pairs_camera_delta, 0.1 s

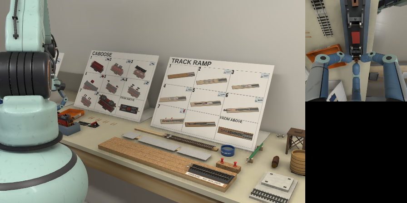R -411 39 1218, 2 96 29, -92 12 -36, 17, tips 0 -19 132, 17 10 134, -10 6 129. Base. Camera 451, -2 -96 -29

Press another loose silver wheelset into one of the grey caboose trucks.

position x=+0 y=-2 z=-1 rotation rx=+0.0 ry=+0.0 rz=+0.0 grip=-15 thumb thumb_x=+0 thumb_y=+4 thumb_z=-2 index index_x=-5 index_y=-6 index_z=-5 middle middle_x=+0 middle_y=+0 middle_z=+0 | base forward=+0 left=+0 turn_left=+0.0
